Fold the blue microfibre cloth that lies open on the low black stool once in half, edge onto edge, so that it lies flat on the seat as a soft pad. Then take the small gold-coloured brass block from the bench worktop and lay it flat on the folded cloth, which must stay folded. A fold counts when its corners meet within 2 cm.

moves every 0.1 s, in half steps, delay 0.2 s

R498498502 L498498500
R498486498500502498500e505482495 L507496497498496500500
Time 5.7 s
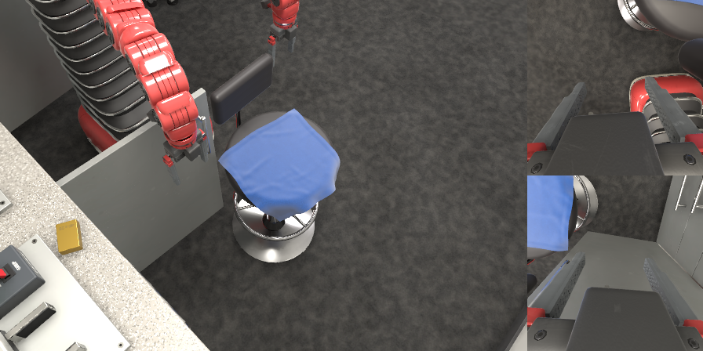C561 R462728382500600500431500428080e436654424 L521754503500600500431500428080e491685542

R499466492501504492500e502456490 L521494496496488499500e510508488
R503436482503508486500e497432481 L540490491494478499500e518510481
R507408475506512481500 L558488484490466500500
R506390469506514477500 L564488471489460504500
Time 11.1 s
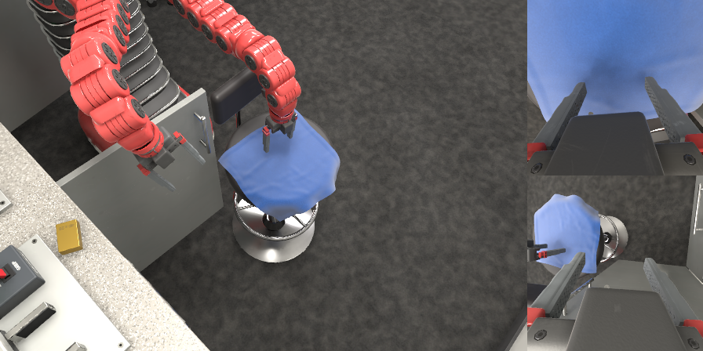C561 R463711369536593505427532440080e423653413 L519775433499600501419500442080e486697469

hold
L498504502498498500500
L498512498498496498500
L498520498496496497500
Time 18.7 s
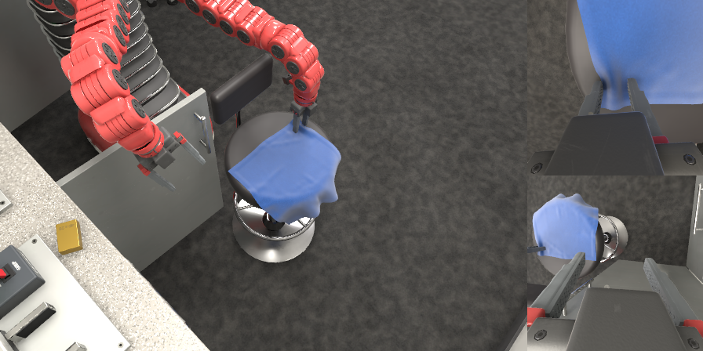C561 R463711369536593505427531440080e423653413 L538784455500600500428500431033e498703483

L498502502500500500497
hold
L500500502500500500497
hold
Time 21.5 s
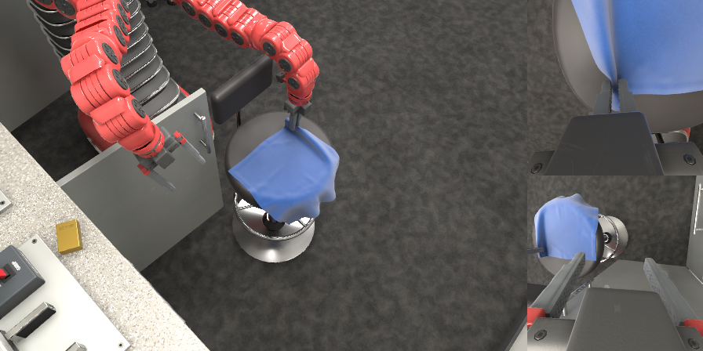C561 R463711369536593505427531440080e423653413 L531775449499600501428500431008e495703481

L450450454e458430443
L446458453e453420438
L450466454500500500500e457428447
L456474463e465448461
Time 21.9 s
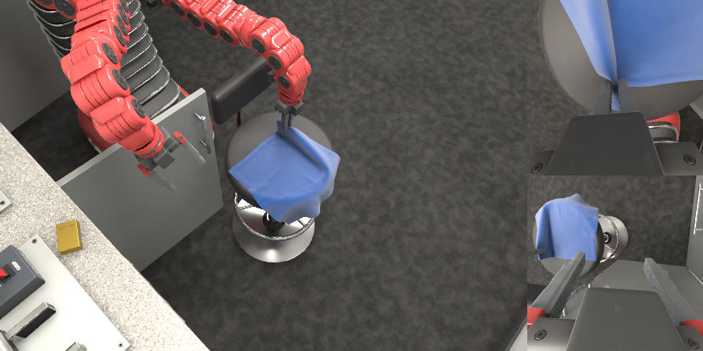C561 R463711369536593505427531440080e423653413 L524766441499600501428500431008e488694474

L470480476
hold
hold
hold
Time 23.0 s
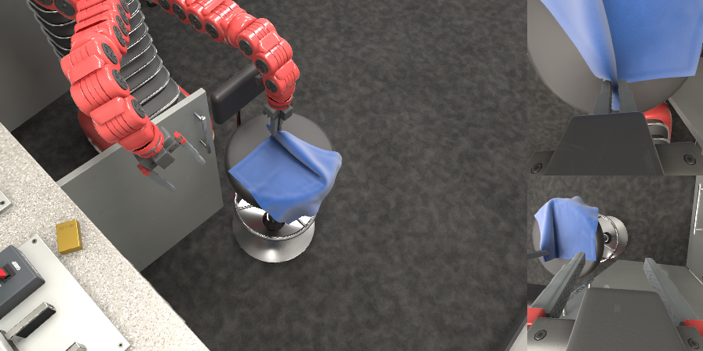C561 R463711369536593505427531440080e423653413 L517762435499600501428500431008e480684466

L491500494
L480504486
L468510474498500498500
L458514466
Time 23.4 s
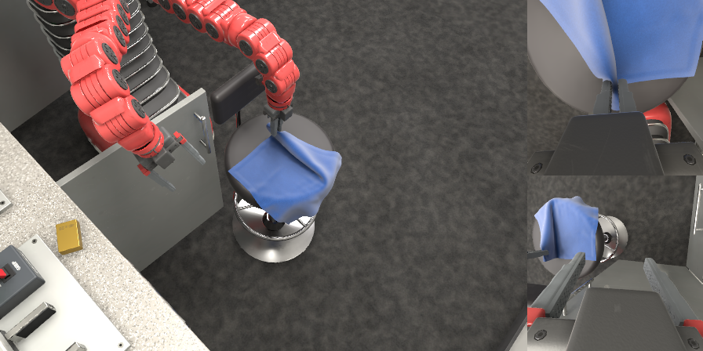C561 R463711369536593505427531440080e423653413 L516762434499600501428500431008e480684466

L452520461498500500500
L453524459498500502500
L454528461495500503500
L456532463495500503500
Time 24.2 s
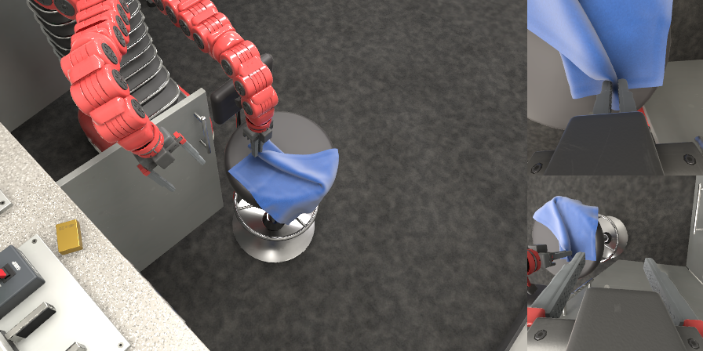C561 R463711369536593505427531440080e423653413 L501771421497600499428497431008e473687459

L484508489
L493498497496500501536
L496492501
L499488504
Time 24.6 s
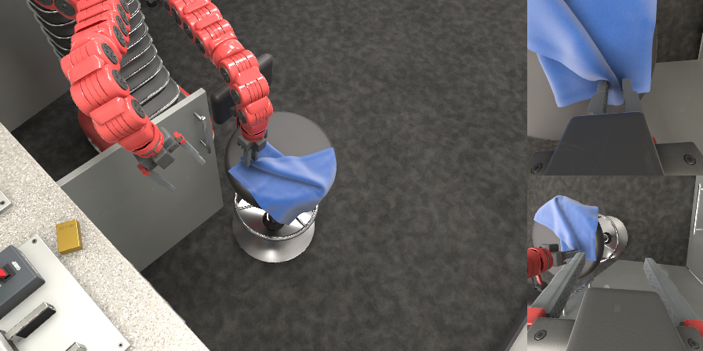C561 R463711369536593505426531440080e422653413 L497775416495600497428494431026e475691458

R500498502 L499482504
L501476504
L508468501503500494500
L522466500502500488500
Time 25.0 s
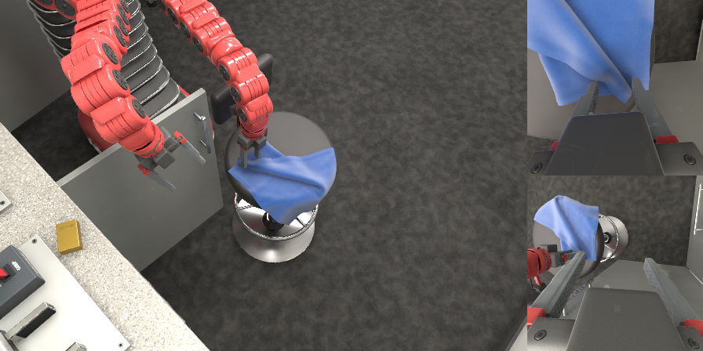C561 R463711369536593505427531440080e423653413 L498773416495600496428493431044e473690458

L548474493497504481497
R501496504 L571488491490508480500
L588502488482510478500
R501498504 L594508485475510479497
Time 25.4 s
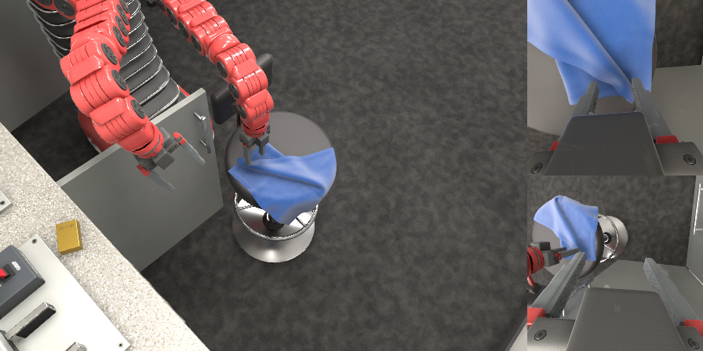C561 R463711369536593505427532440080e422653413 L503769415502600496427499432042e472688458

L597512483474512477500
L594514485475512479497
L580510484479510482500
L563506489482506487500
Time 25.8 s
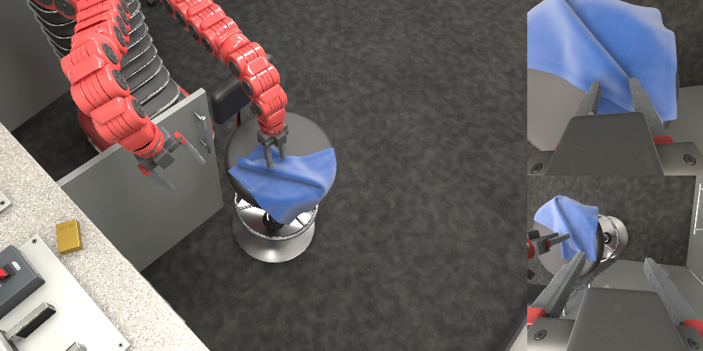C561 R463711369536593505427531440080e423653413 L519770412514598483422500437035e478693462

L536500494488504490500
L514502499
hold
hold
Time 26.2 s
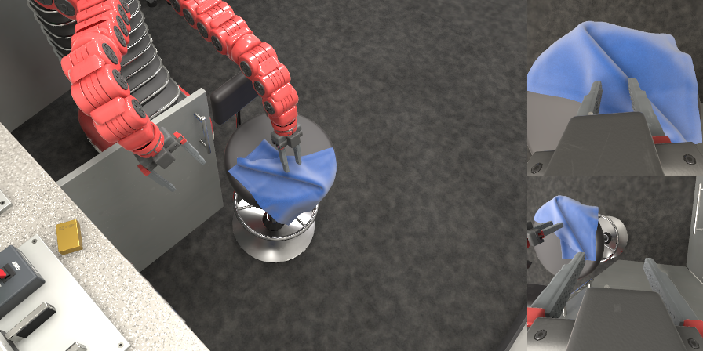C561 R463711369536593505427531440080e423653413 L530772410520594473420500440035e484694465

hold
hold
hold
hold
L495498503
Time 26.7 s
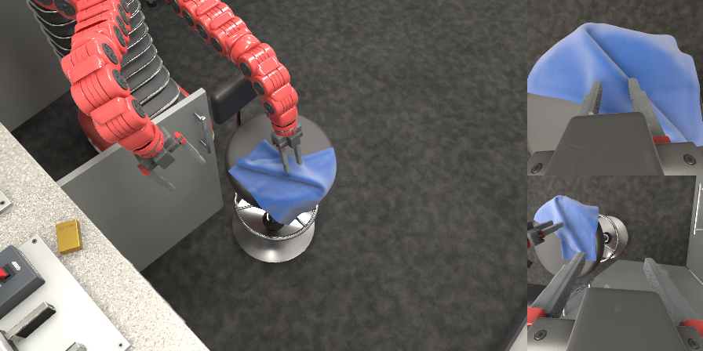C561 R463711369536593505427531440080e423653413 L530772410521594473420501440035e483696466

hold
hold
hold
L501504506
L501510506498500500500
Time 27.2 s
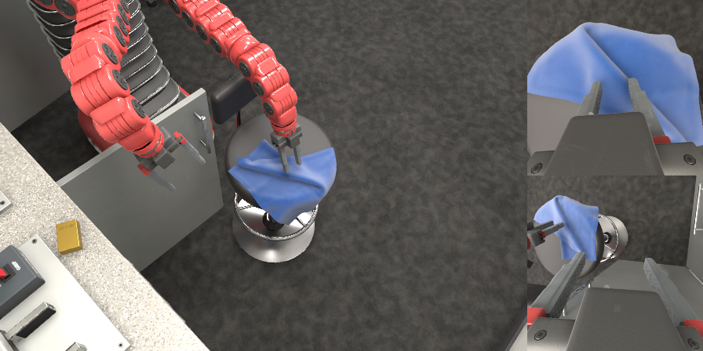C561 R463711369536593505427531440080e423653413 L530772410521594473420501440035e483696466

L503522507
L503528507496500497500
L505534507496500497500
L502534509496500497500
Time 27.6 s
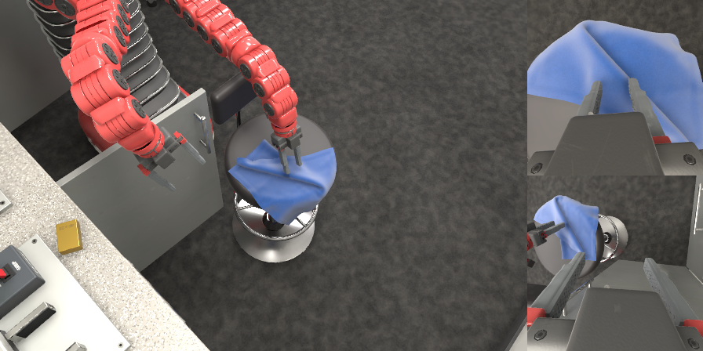C561 R463711369536593505427531440080e423653413 L530775411521594472420500440035e483697466

L505528507496500497500
L502518509496500497497e504530511
L495510513500500500509e500526510
L485506517506500503500e497520507
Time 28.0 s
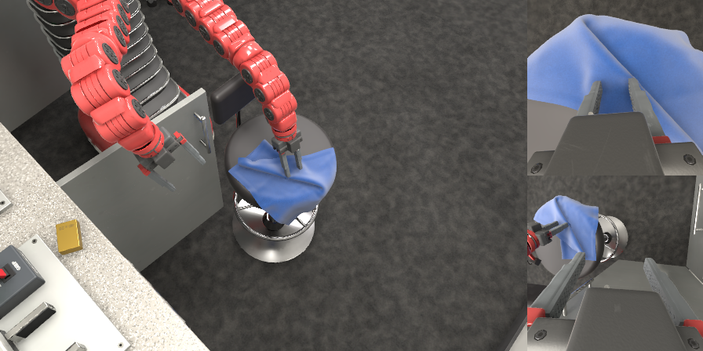C561 R463711369536593505427531440080e423653413 L531781411523593470420500440035e484700467

L473506525511500508500e496510501
L466504532514500511500e492502499
L460504537516500513500e493496497
L458504539518500513500e495490493
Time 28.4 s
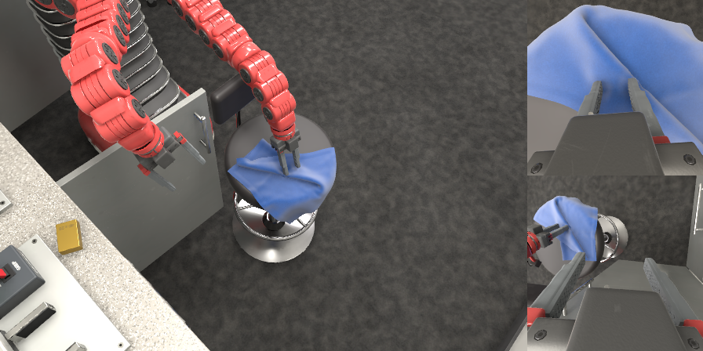C561 R463711369536593505427531440080e423653413 L529782414520594473420500440034e484704469

L460504539518500513500
L460504537518500513500
L462504538520500514500
L462504538520500514500
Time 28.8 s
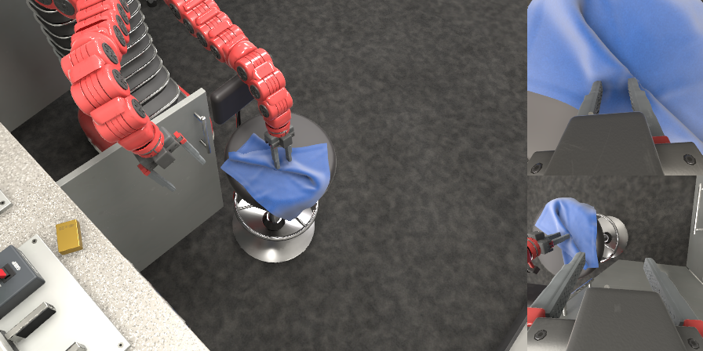C561 R463711369536593505427531440080e423653413 L522782420513598482420500440034e482706470

L460502539520500514500
L460502539518500513500
L466502532516500513500
L473500525512500510500
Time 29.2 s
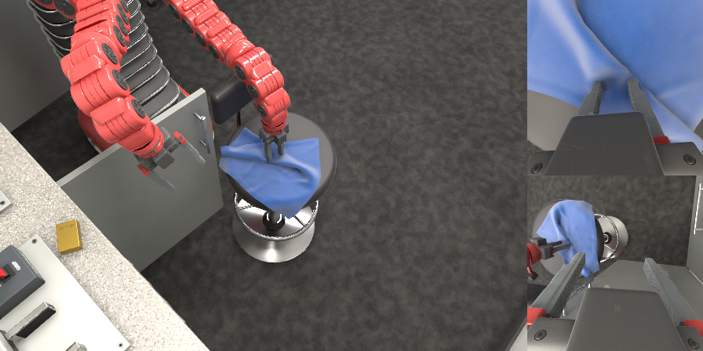C561 R463711369536593505427531440080e423653413 L516782426506600493420501440034e481705469

L485484517509500506500
L496468511
L514452513502498500500
L533448518498494500503
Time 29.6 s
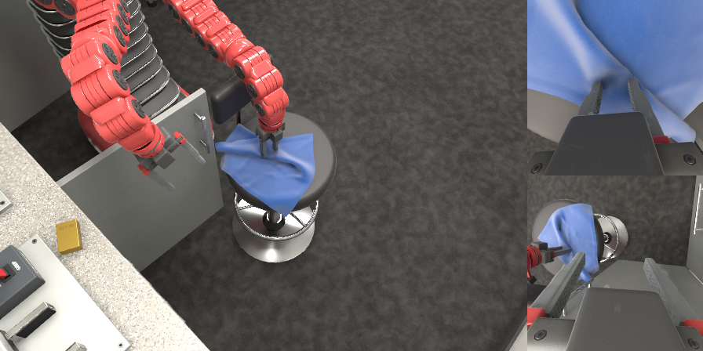C561 R463711369536593505427531440080e423653413 L512781429501600499420500441034e480704468

L558460525496488497500
L577478533495484495504
L589494537493482495500
L592498542491480492500
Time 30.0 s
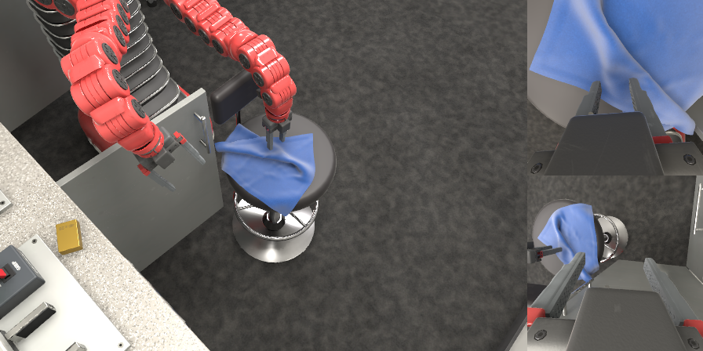C561 R463711369536593505427531440080e423653413 L519774432502600498422500437038e483701470

L590498539491480492500
L589498537492482490500
L570508529491488492500
L549516519492494490500
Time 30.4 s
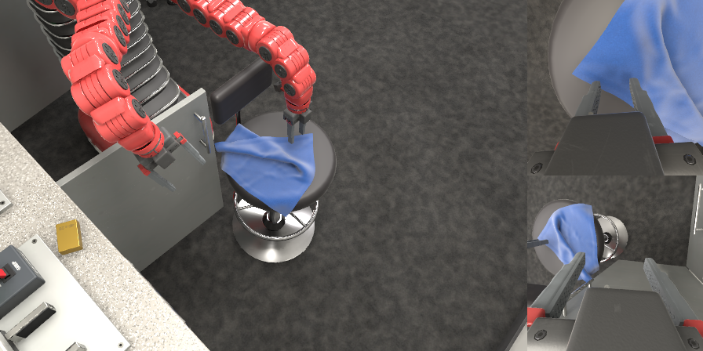C561 R463711369536593504427531440080e423653413 L535774439506600494430500428038e492696474

L522518510
hold
hold
hold
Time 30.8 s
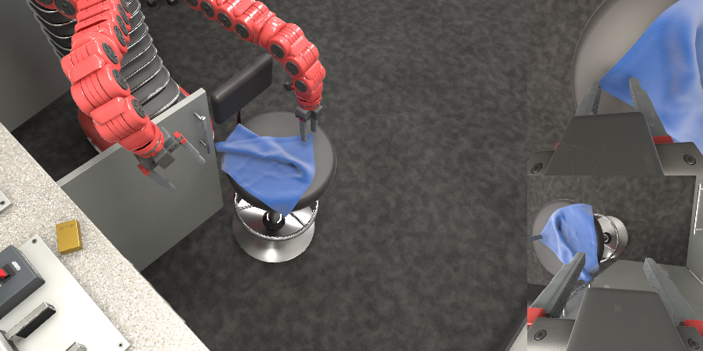C561 R463711369536593504427531440080e423653413 L544776442511599491433500425038e498694477

L499502506
L501510508
L502518513498500500500
L504522513
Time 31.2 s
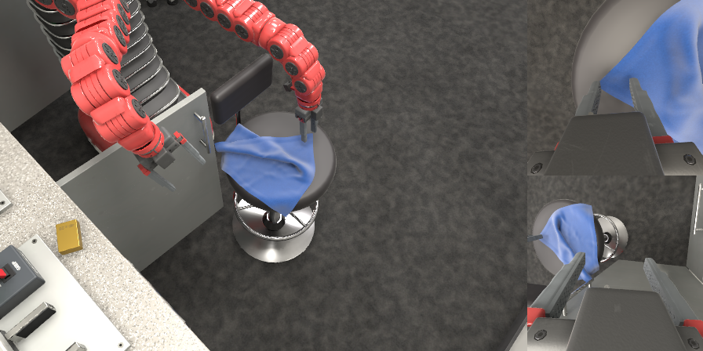C561 R463711369536593505427531440080e423653413 L544777442511599491433500425038e498694478

L502522509496500497500
L503520505
L500516502
L500510502498500498497
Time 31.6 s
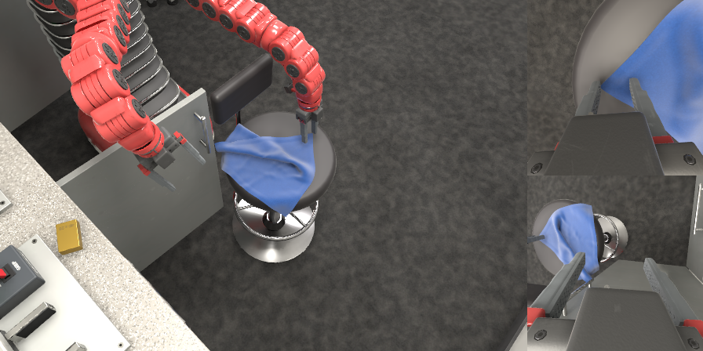C561 R463711369536593505427531440080e423653413 L545782444512599489433500425038e499697479

L496504497
L494500497
L493500497500500500497
R500498502 L493500497
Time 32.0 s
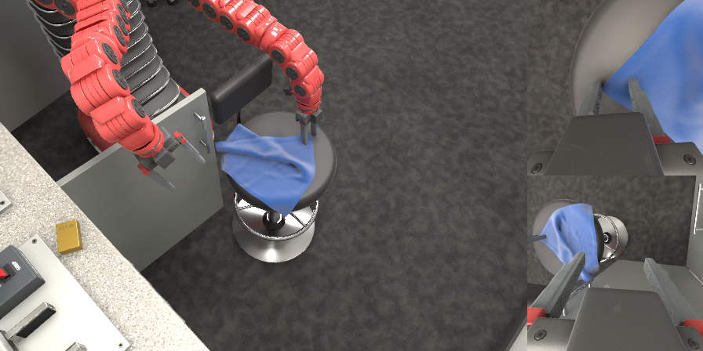C561 R463711369536593505427531440080e423653413 L545784443513599489433500425035e499698480

L491500496500500500497
L491500496
L489500494500500500497
L491500496
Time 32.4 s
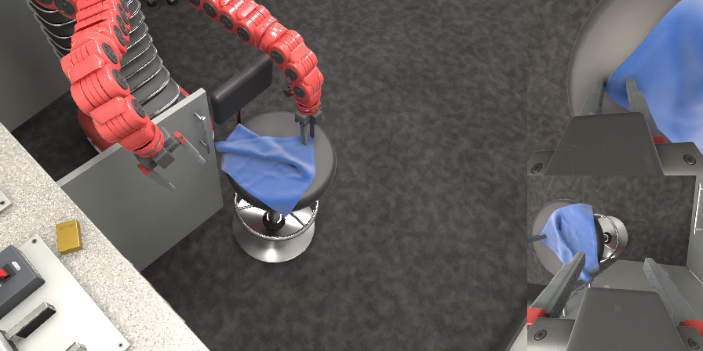C561 R463711369536593504427531440080e423653413 L544784442512599489433500425029e499698479

L492500499500500500497
hold
L495500503500500500497
hold
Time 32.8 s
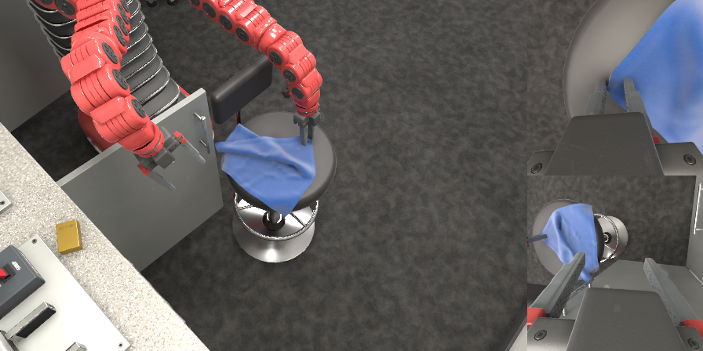C561 R463711369536593505427531440080e423653413 L543784441512599489433500425023e498698478

L497500504500500500497
hold
L497500504500500498497
hold
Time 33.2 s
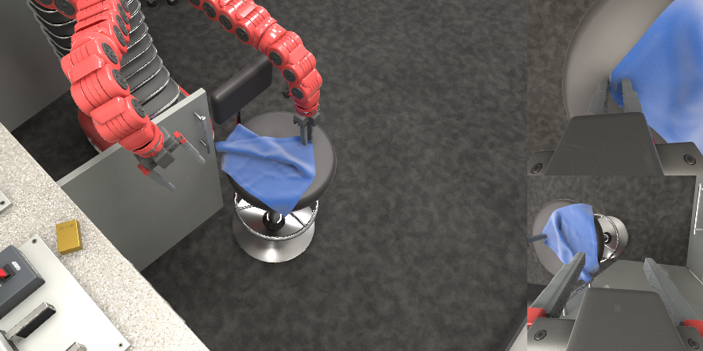C561 R463711369536593505427531440080e423653413 L543784441512599489433500425018e498698478

L497500504500500498497
hold
L497500504500502500497
hold
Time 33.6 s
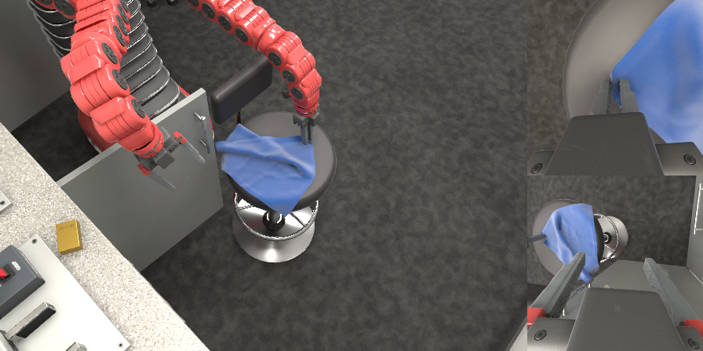C561 R463711369536593505427531440080e423653413 L543784441513599489433500425012e498698478

L497500506500500500497
hold
hold
L495500503
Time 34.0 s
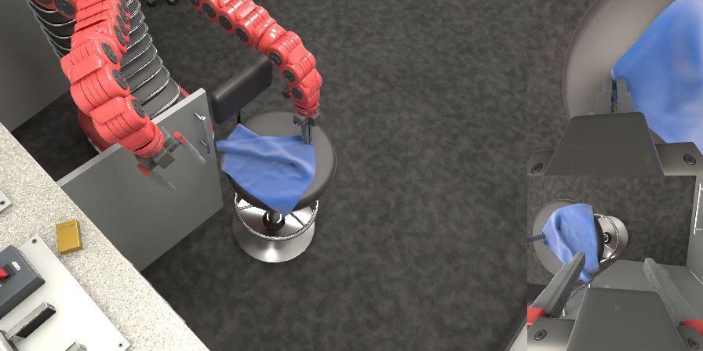C561 R463711369536593505427531440080e423653413 L543784441513599489433500426004e498698478

L495496503
L494492501
L491484492498500500500
L491472482496498497500
L487454469496494497500
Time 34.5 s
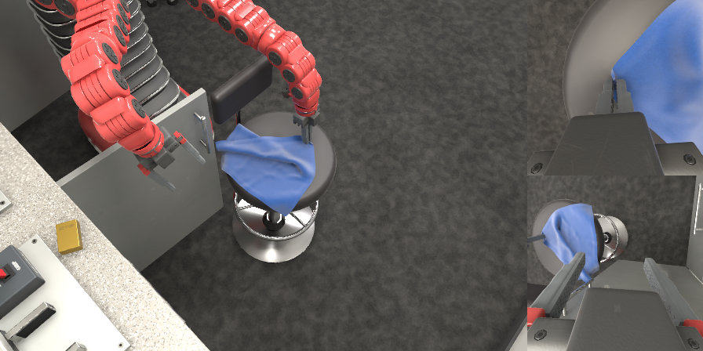C561 R463711369536593505427531440080e423653413 L543783441513599489433500425004e498698478

L483442460496492497500
L480436454496492497500
L477438451496494497500
L475444447495494495500
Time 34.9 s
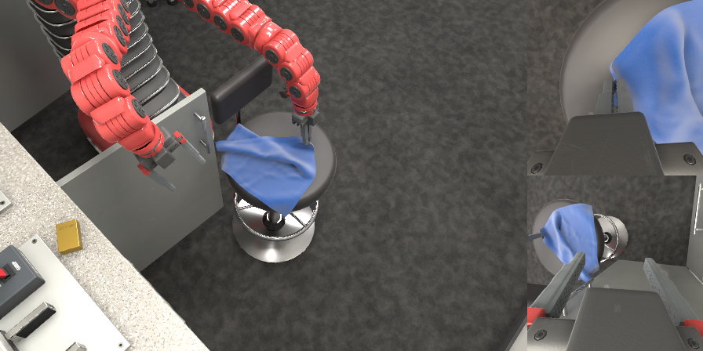C561 R463711369536593505427531440080e423653413 L542777436514598487435499424004e495694475

L474450442493494495500
L471458436489492492500
L471464436489492492500
L474472442489492492500
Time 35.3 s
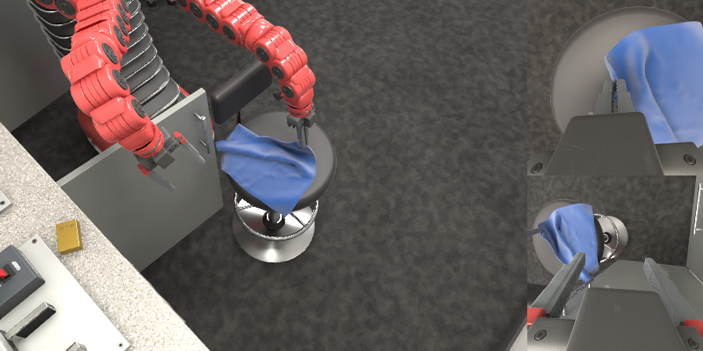C561 R463711369536593505427531440080e423653413 L538767426517597485438499421004e490689469

L482478456491494492500
L488488475
hold
hold
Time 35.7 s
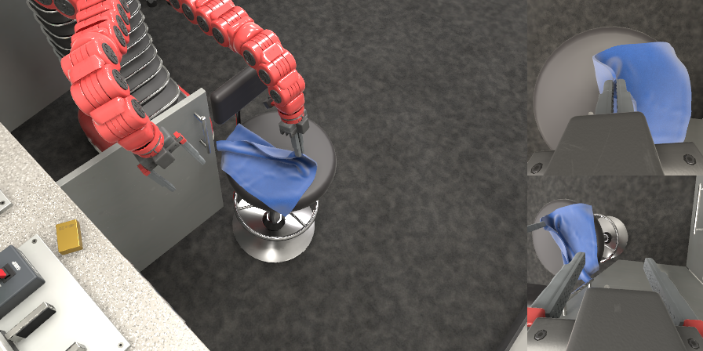C561 R463711369536593505427531440080e423653413 L534762415522595480442497419004e484688465

hold
hold
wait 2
L493500493496498499500
L490502480493494497500
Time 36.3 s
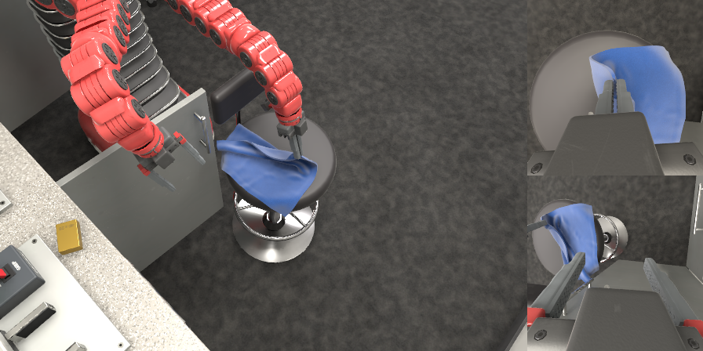C561 R463711369536593505427531440080e423653413 L533762414524595479442497418004e483688464

L483508462489490494500
L479512451486488489500
L474516442482488488500
L473520440478490490500
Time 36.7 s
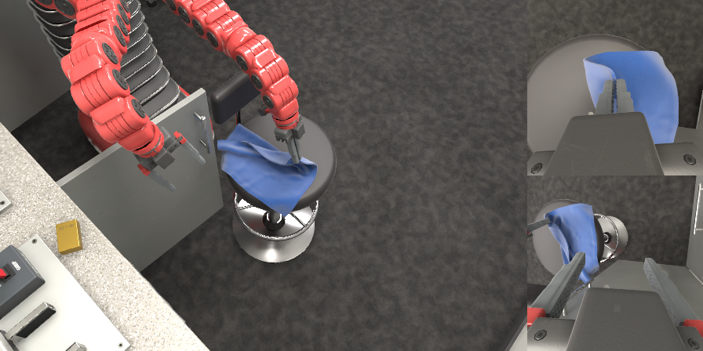C561 R463711369536593505427531440080e423653413 L532763409526593476446494416004e481689463

L476524443475490491500
L476526443473492491500
L478528445471494493500
L477530447469496492500
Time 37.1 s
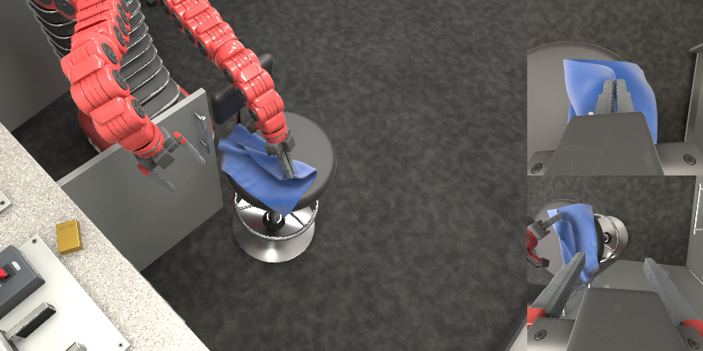C561 R463711369536593505427531440080e423653413 L527767399534588467451487414004e475696461

L482528456473496493500
L486520467479498494526
L493506480487498495500
L495496493492500499535
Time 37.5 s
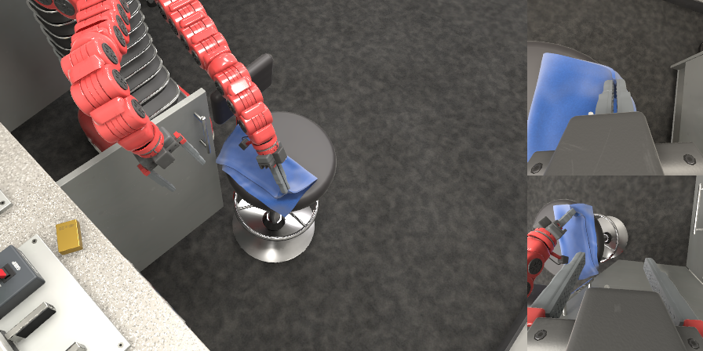C561 R463711369536593505427531440080e423653413 L524773390538581455452475416004e470704461

L498490500
L500488502
L501486504
L499480506
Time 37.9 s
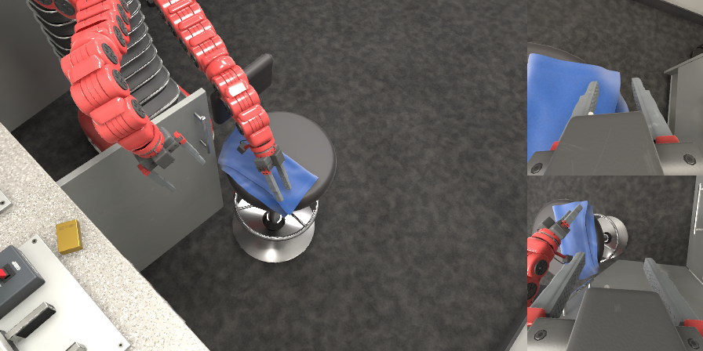C561 R463711369536593505427531440080e423653413 L523772388539578451452472417044e469707462

L496478509508500501500
L493476515514502501506
L487476526526506503500
L479480539533510506511
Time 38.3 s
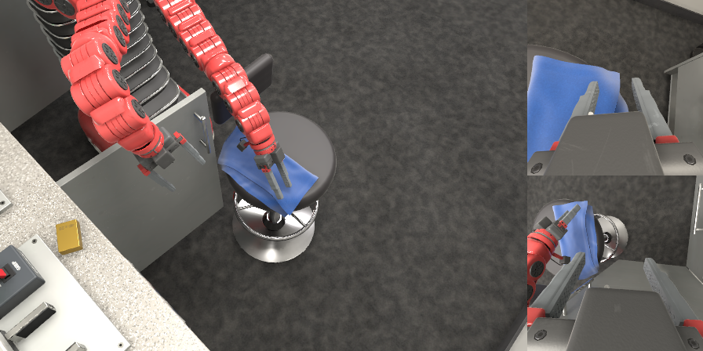C561 R463711369536593505427531440080e423653413 L523770388539579453452473416044e469708463

L475488548535516511500
L469500557534522514515
L470506562530526516500
L468512563529528518515
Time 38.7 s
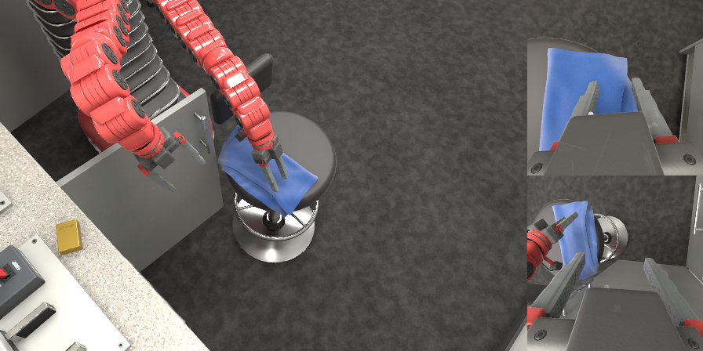C561 R463711369536593505427531440080e423653413 L519767395533588465447487416044e469700460

L468512561529528518500
L468514561529528518504
L468514563531528518500
L470514564529526518500
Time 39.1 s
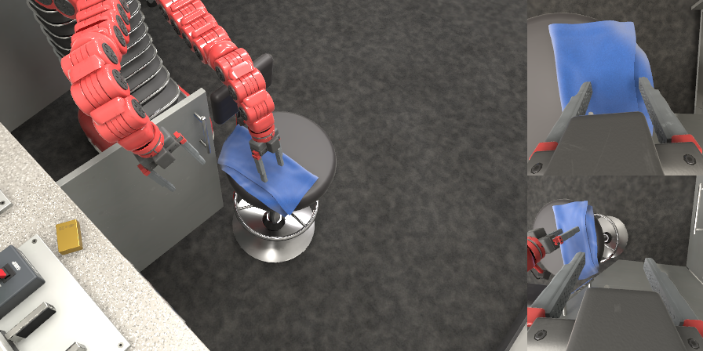C561 R463711369536593505427531440080e423653413 L514769405519595477434495425067e472700462

L473510556526522515500
L480504543518518512500
L487500526513510508500
L496498511505504505503
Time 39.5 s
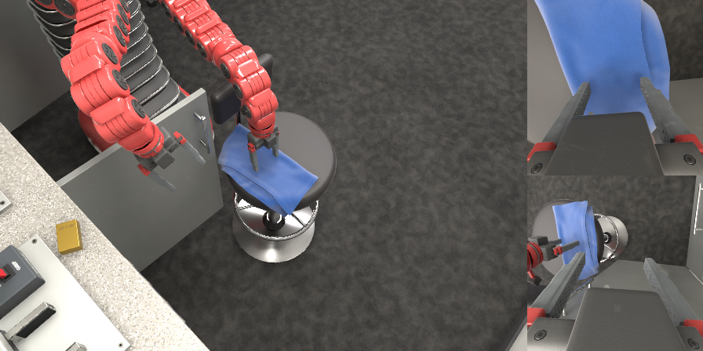C561 R463711369536593505427531440080e423653413 L509772415508599491424500435068e475698462

hold
L497498506
hold
hold
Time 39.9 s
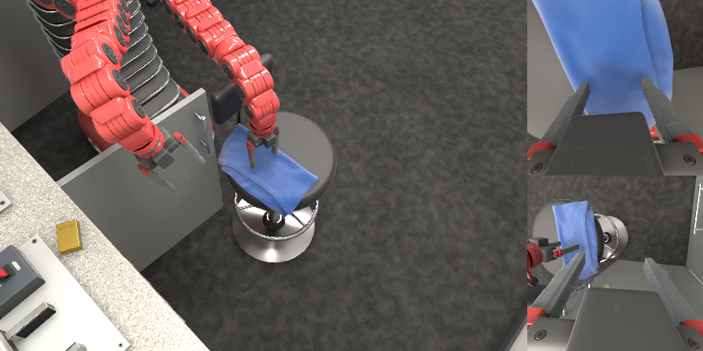C561 R463711369536593505427531440080e423653413 L508772417505600494422500438071e476694461

hold
L500506502
L500514502498500498500
L500524502
L500530502496500497500
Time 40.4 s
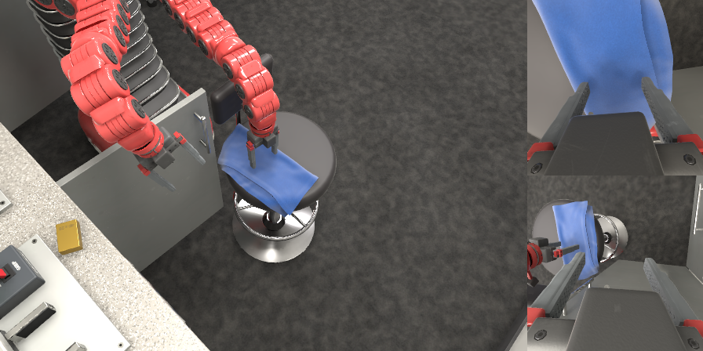C561 R463711369536593505427531440080e423653413 L508772417505600494422500438071e476694461

L500536502494500497500
L500538502
L500534502496500497500
L502522500496500497500
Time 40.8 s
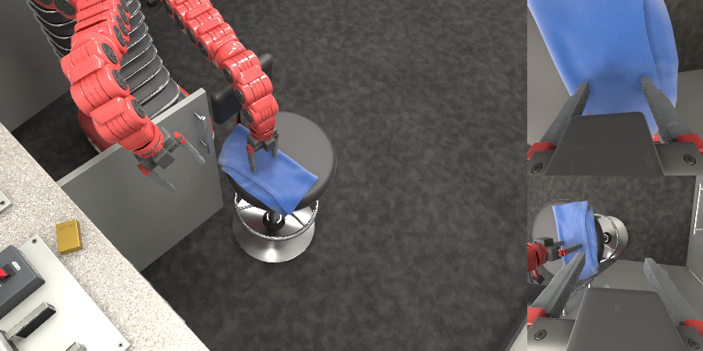C561 R463711369536593505427531440080e423653413 L508778416506600492422500438071e475697461

L507510507
L514504515498500498497
L524500523500500500496
L534500527
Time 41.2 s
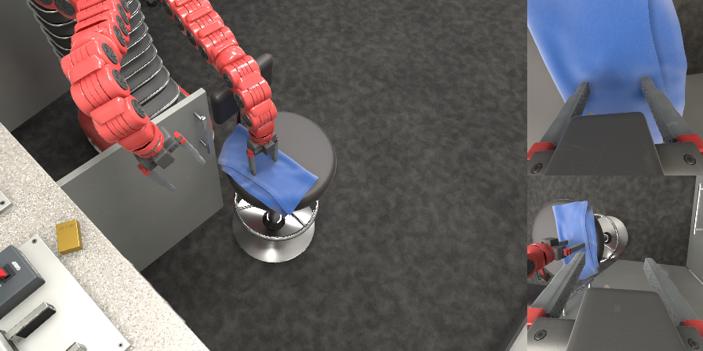C561 R463711369536593505427531440080e423653413 L508783416507599491422500438071e475700462

L539500532500500500503
L540500534
L538500534
L538500534
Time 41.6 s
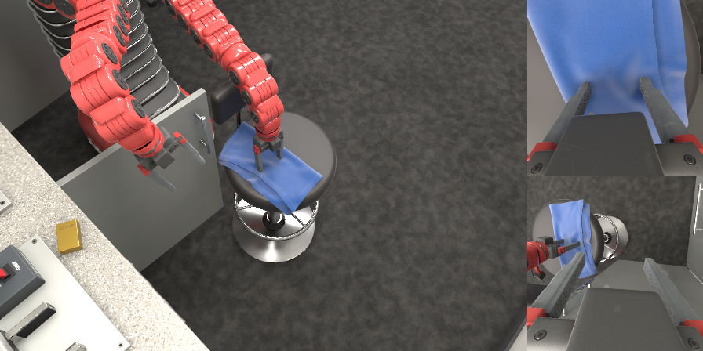C561 R463711369536593505427531440080e423653413 L514783420507599491422500438067e479700464

L533500531
L524498525
L513482517502500500500
L504468511504500503500
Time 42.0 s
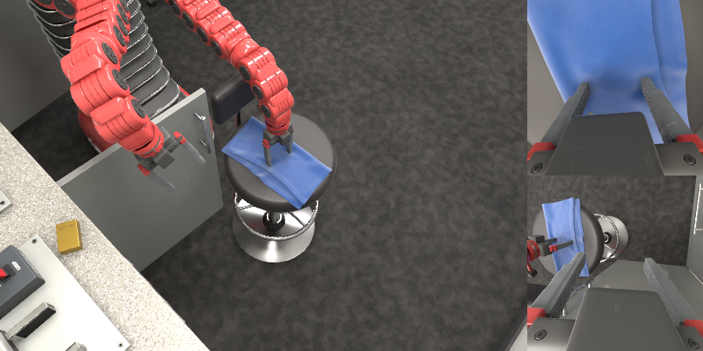C561 R463711369536593505427531440080e423653413 L521783425508599491422500438070e483700467

L499454506504500503500
L497452506504500503500
L495464505504500503500
hold
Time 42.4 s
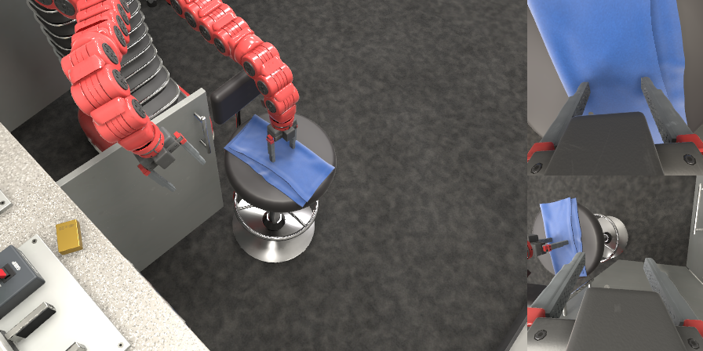C561 R463711369536593505427531440080e423653413 L523779427507599492422500438070e485698468

hold
hold
hold
L504496489495500495497
